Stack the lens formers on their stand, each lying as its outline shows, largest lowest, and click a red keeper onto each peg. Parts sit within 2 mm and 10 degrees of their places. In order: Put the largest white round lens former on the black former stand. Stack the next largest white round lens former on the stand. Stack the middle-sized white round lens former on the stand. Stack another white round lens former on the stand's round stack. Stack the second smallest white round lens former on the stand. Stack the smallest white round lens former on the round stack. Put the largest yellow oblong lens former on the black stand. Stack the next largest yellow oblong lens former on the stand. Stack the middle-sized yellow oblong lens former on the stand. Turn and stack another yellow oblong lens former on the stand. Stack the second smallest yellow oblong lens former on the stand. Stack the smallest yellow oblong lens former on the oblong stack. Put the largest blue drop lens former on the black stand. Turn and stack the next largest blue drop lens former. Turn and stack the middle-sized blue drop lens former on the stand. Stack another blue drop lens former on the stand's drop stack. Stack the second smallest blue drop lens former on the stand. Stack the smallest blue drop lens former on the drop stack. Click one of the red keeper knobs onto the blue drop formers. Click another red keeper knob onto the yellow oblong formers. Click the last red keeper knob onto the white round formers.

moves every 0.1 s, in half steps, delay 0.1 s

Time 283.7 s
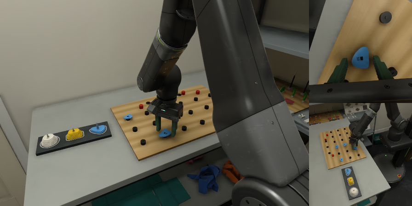C531 R510624395500600500413500550054e519487348

R502500498500500500479
hold
hold
R500498498
hold
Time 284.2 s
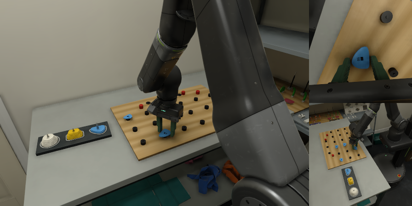C531 R510625395500600500413500550037e519487348

hold
R500496498500500500495
R500488498
R500478500
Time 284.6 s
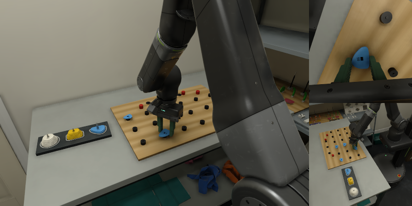C531 R510624395500600500413500550037e519486348

R498462500
R492454500
R482464501
R476482503
